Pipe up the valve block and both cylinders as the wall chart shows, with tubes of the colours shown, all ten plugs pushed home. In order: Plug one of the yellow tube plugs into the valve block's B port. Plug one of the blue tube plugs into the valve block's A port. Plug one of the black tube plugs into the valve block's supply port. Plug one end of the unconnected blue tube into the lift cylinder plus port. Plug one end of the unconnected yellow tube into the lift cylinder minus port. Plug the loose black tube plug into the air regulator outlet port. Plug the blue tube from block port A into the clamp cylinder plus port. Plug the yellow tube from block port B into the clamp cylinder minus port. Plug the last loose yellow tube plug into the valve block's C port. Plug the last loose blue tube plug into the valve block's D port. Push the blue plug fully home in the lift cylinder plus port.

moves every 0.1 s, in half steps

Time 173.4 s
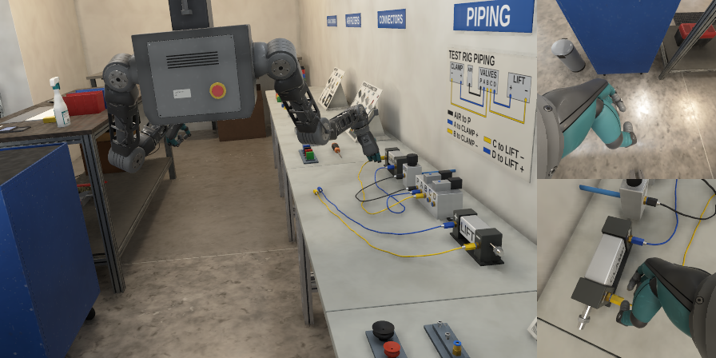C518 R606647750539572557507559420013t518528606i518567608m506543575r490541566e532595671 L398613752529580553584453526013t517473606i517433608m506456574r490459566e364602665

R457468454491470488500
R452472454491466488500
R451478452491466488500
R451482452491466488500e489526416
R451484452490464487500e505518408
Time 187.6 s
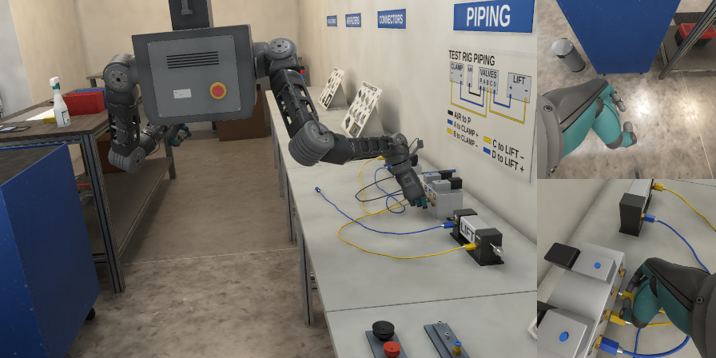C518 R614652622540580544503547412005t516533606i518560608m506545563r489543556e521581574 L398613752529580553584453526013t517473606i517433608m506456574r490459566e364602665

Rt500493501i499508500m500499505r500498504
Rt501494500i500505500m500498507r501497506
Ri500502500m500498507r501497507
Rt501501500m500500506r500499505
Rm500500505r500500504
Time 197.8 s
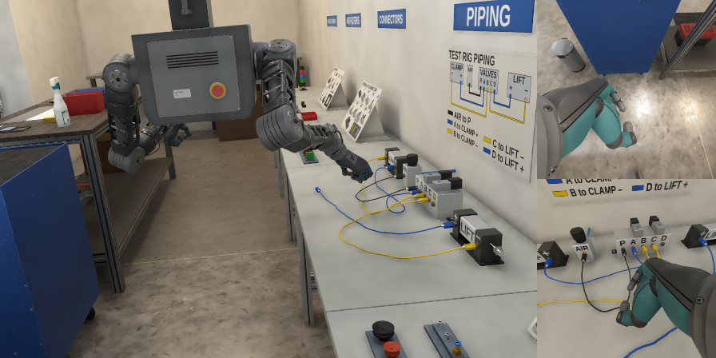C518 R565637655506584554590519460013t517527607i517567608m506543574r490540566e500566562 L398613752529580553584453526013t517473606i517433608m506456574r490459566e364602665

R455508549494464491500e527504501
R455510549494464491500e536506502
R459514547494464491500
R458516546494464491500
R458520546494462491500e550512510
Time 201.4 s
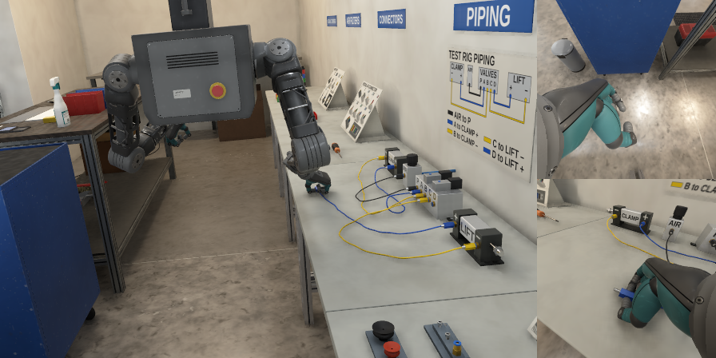C518 R534662694491590542598501520003t518533605i519558605m506544571r490540563e521590583 L398613752529580553584453526013t517473606i517433608m506456574r490459566e364602665

R503494500i503486494m500500497r500500497
R503480500t501517492m500500497r500500497
R505460496502506501500t501515492i502487494m500500497r500500497e504488488
R508444489503514502500t501511494i502491496m500500497e508484483
R516438479505524506500t501507496i500494498m500500497r500501497e510480480
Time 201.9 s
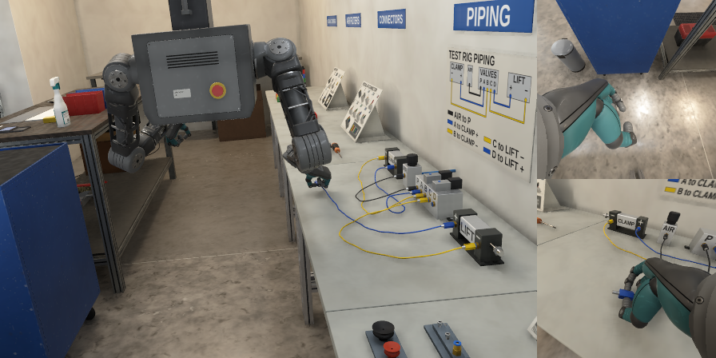C518 R535656694492590542598501517002t517534606i523558607m506544567r490540559e522588581 L398613752529580553584453526013t517473606i517433608m506456574r490459566e364602665

R522438471507530508500m500500497e500480477
R529444465506534509500m500501498e497476475
R536456457506536509500t502509495i501491496m500501498r500501499e508470473
R540468448506536509500t502511494i501490495e501466468
R544480443507536508500t502507496i501493497r500501499e505462466
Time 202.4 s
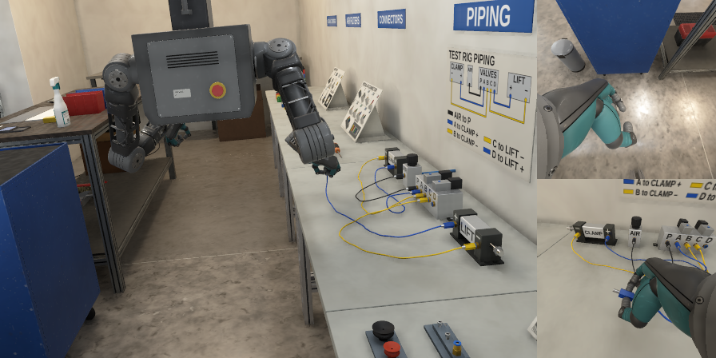C518 R542642685498587549599509488003t518534606i519559607m506545563r490542557e523580573 L398613753529580553584453526013t517473606i517433608m506456574r490459566e364602664

R543488440507536508500r500501499e504460468
R545492441506534509500t501507496e497464470
R545498441507534510500e493466472
R542502442508536509500e497466475
R540504440507536508500e487470477
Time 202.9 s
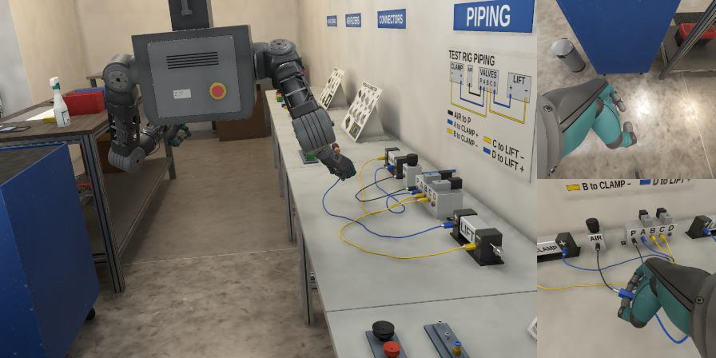C518 R556639667509584554587520455003t519533606i519559607m506545563r490543555e523570566 L398613752529580553584453526013t517473606i517433608m506456574r490459566e364602665

R540504440506536509500e475476481
R542504442506534509500
R545506441506534509500
R545506441506536509500e457496490
R543506440506536509500e450504497
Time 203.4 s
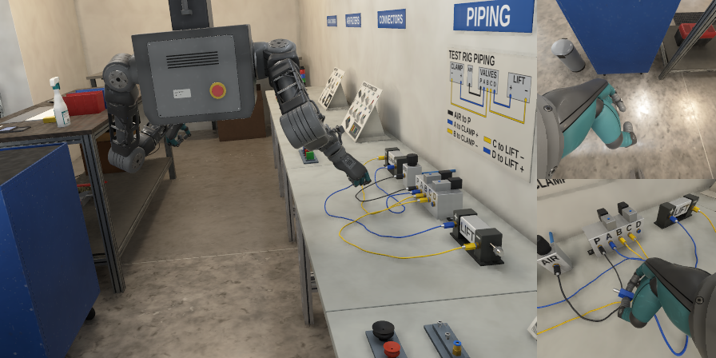C518 R566640653518582554569529433003t519533606i519559607m506545563r490543555e514566562 L398613752529580553584453526013t517473606i517433608m506456574r490459566e364602664

R540508440507536508500e449508501
R542510442507534508500t501509495i501492496
R543510440506534509500t501508495
R544508443506536509500t501507496i501493497
R544510443506536509500t501509495i501492496e499508504
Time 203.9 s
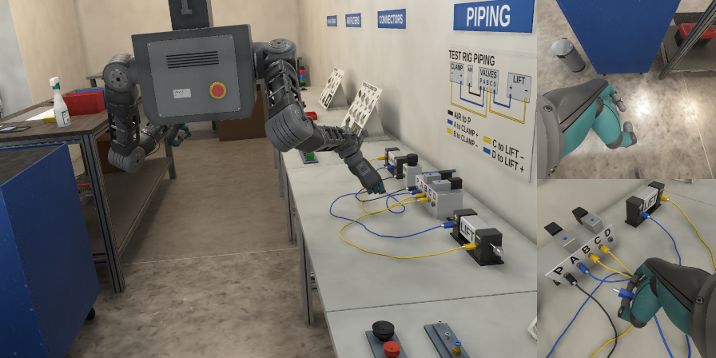C518 R580643635530581551538539416003t519534606i519559607m506545563r490543555e506567562 L398613752529580553584453526013t517473606i517433608m506456574r490459566e364602664

R545512444506536509500t501511494i502490495e506506502
R548512444506534509500t501513493i502488494e509508504
R547512445507534508500t501514492i502487493e510512507
R548516446505530506500t501516491i501485491e506522512
R558522444502518504500t502517490e504530518
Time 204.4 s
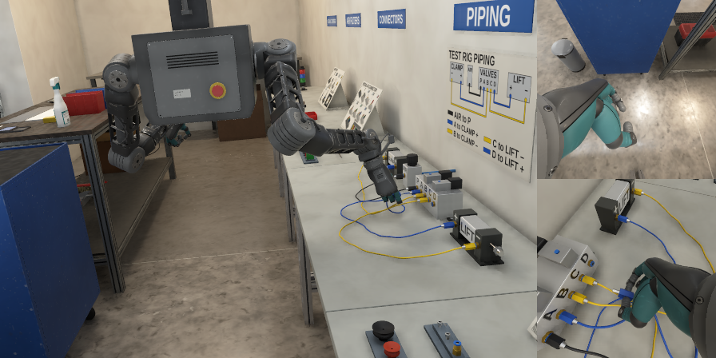C518 R593646620538580545507547412002t518534606i521558607m506545563r490543555e508570564 L398613752529580553584453526013t517473606i517433608m506456574r490459566e364602665

R562526452500508503500t503517491i501485492e505534524
R557524465i501484491e509538527
R547520481t503518490e516528522
R536516492
R522510497t502517491i502485492
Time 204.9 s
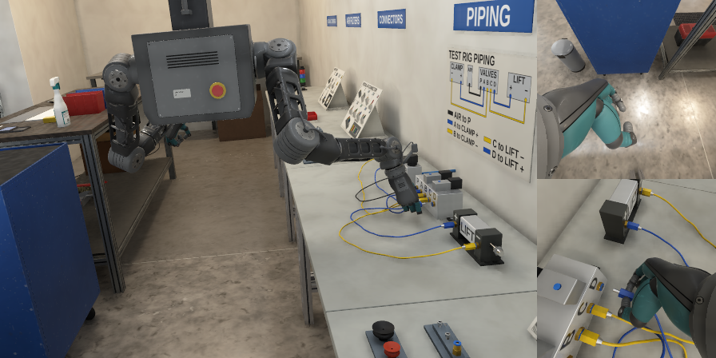C518 R606652612539581544503547412002t518534606i519558607m506545563r490543555e511578569 L398613752529580553584453526013t517473606i517433608m506456574r490459566e364602664

R510504500t502512494i501489495m500501499r500501500
Rt501509496i500493497
hold
Rm500500501
hold
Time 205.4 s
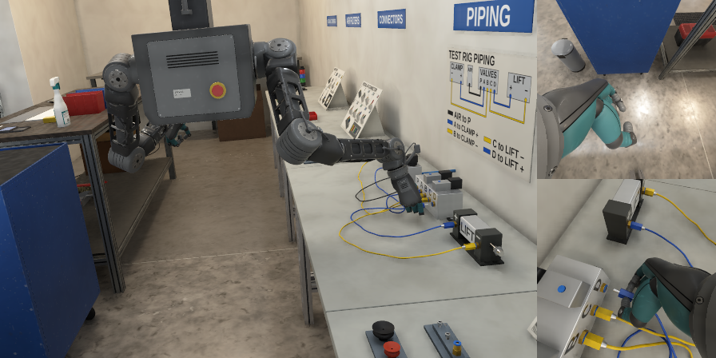C518 R608653612539581544503547412004t518533607i518558608m506546562r490544555e512578570 L398613752529580553584453526013t517473606i517433608m506456574r490459566e364602664

R504498501502494501500
R513492503500486503500
R516492499499488502500
R513496500500494500500
hold
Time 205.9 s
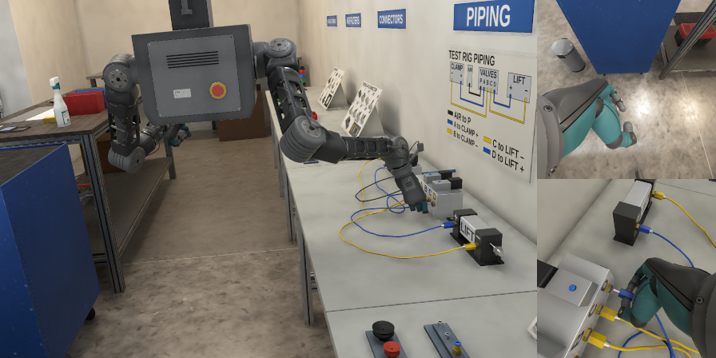C518 R610652612535581547509547412004t518533607i518558608m506546563r490544555e515577569 L398613752529580553584453526013t517473606i517433608m506456574r490459566e364602664

hold
R503502500
R503504500
R503506500
R500506500
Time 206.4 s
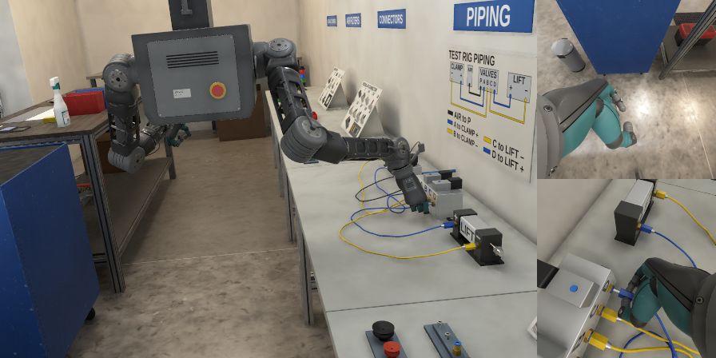C518 R611652612535581547509547412004t518533607i518558608m506546563r490544555e515577569 L398613752529580553584453526013t517473606i517433608m506456574r490459566e364602664

R500504500
hold
R503498500
R507496500
R506496499
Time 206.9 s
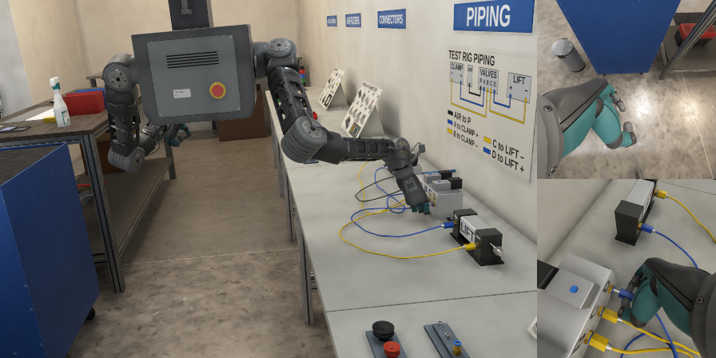C518 R611653612535581547509547412004t518533607i518558608m506546563r490544555e516577569 L398613752529580553584453526013t517473606i517433608m506456574r490459566e364602664

R503496500
hold
hold
hold
hold
R508500503
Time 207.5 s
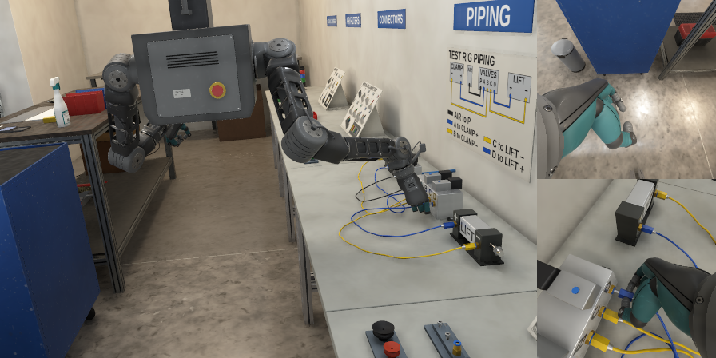C518 R612652612535581547509547412004t518533607i518558608m506546563r490544555e516577569 L398613752529580553584453526013t517473606i517433608m506456574r490459566e364602664

R514500505
R519496505t502510494i502491496
R522492504t502512493i502490495
R522490504t502514493i502488494e520496500
R521490506t502514493i502486492
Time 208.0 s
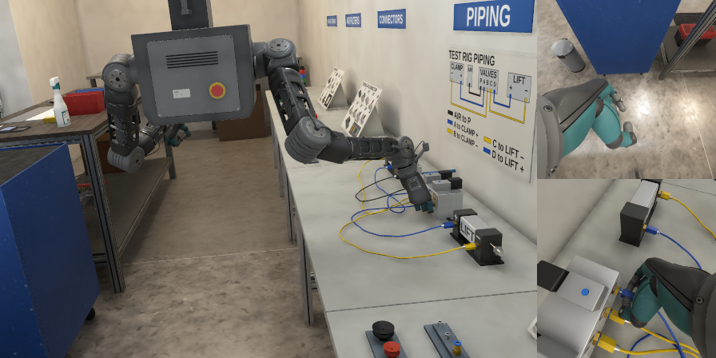C518 R614652613534581547509547412002t518535605i518559608m506546563r490544555e519577570 L398613752529580553584453526013t517473606i517433608m506456574r490459566e364602664

R519490505t503515492i504484490
R524488505t503517491i503482488
R525488504i500481487
R520494500
Rt505516491
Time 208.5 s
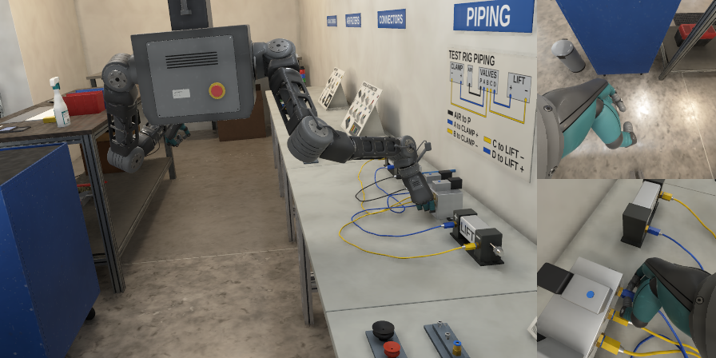C518 R616652613534581547509547412002t516535605i518559608m506546563r490544555e521577570 L397613752529580553584453526013t517473606i517433608m506456574r490459566e364602665

R513492503
R506494502
R497498500
R493500500
R488504499
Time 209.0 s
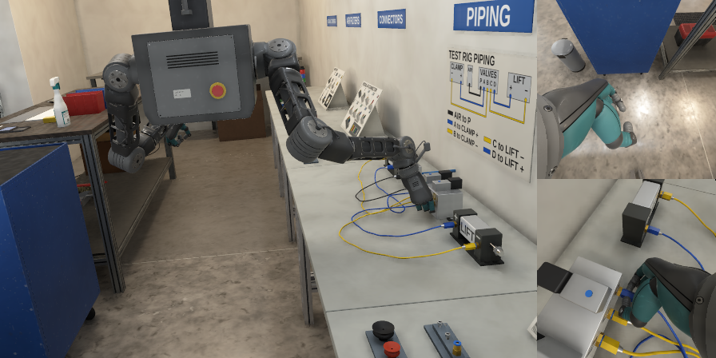C518 R615652613535581547509547412002t518535605i518559608m506546563r490544555e519578570 L398613752529580553584453526013t517473606i517433608m506456574r490459566e364602665

R487504497
R487504497
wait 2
R490502497
R492502497t501513494i503486492
Rt500505498i501495498
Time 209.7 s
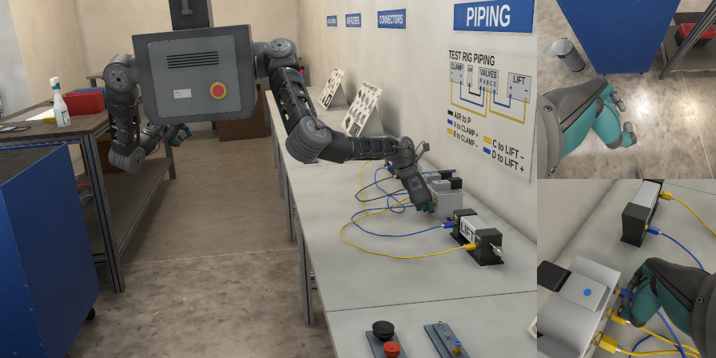C518 R615652613535581547510547412002t520535606i518558608m506546563r490544555e519578570 L398613752529580553584453526013t517473606i517433608m506456574r490459566e364602664

Rt500499500i500501500
Rt500497500i500503499
R494502498t500495500i500505499
Rt498493500i499508499m500499505r500498504
Rt497493501i499506500m500498507r500499505
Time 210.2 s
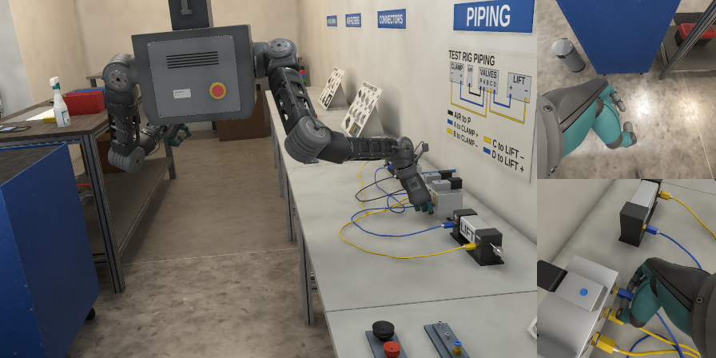C518 R614652612535581547509547412010t520529606i518564608m506545564r490543556e518577570 L398613752529580553584453526013t517473606i517433608m506456574r490459566e364602665

Rt498498500i499503500m500498507r500499505
Rm500500506r500499505
Ri500499500m500500505r500499505
Rr500499504
Rr500499503
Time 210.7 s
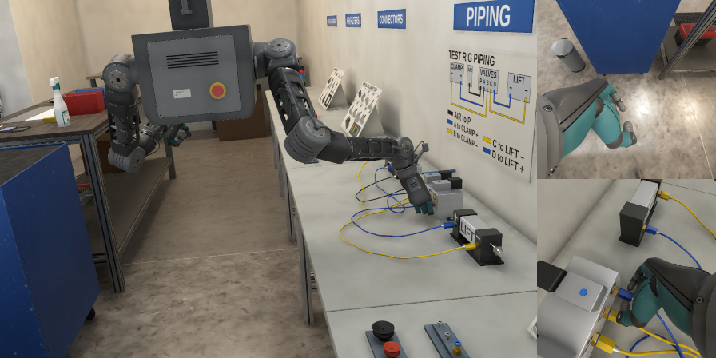C518 R614652612535581547509547412013t518527606i517567608m506543574r490541565e518577570 L398613752529580553584453526013t517473606i517433608m506456574r490459566e364602665

hold
R498496499
R493484490502500501500
R486470479504502501500
R481454465506502499500
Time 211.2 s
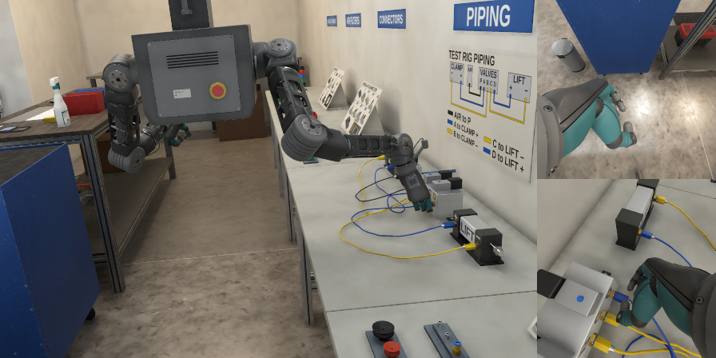C518 R612648610535580549508549413013t518527606i517567608m506543574r490540566e516576568 L398613752529580553584453526013t517473606i517433608m506456574r490459566e364602665

R478444456506502499500
R483446439507504500500e464450465
R487454425509504502500e472434461
R492468411510504500500e466450472
R492484406508504499500e458478488
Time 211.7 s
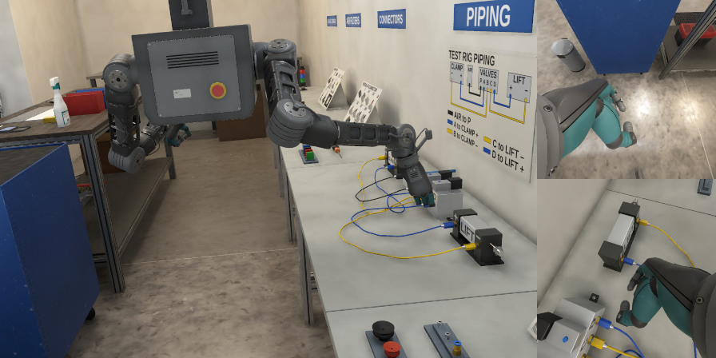C518 R608636590537576553505555417013t518527606i517567608m506543574r490540566e506563560 L398614752529580553584453526013t517473606i517433608m506456574r490459566e364602664

R491506410508504499500e466496499
R493522420507504500500e479498501
R496532436507504500500e492500501
R495536451506502499500e497500500
R494532465503502500500e500502500
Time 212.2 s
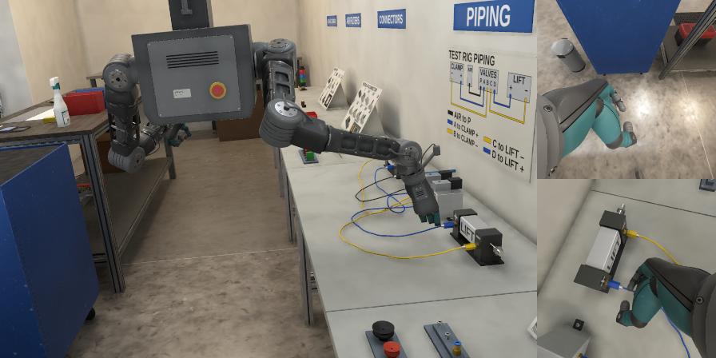C518 R606643573538573557503560420013t518527606i517567608m506543574r490540566e501562560 L398613752529580553584453526013t517473606i517433608m506456574r490459566e364602664

R497522478e503500500
R500512490
R500504497500500500500
hold
hold
